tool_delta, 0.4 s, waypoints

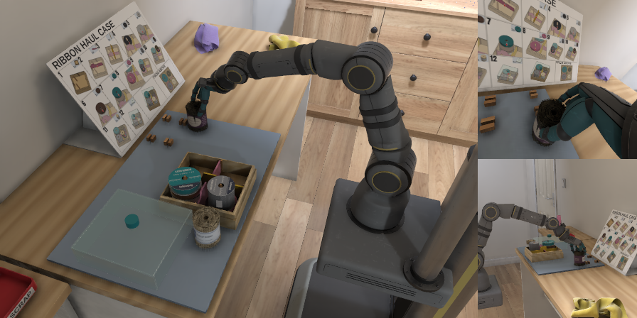R -121 668 951, -39 91 -15, -37 0 93, 35, tips 12 7 105, 13 74 106, 5 37 55. Base. Camera 749, 0 67 74, 100 0 0

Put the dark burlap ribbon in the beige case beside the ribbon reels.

R534448461501500499486t501517498i501482499m500501498 B500500500
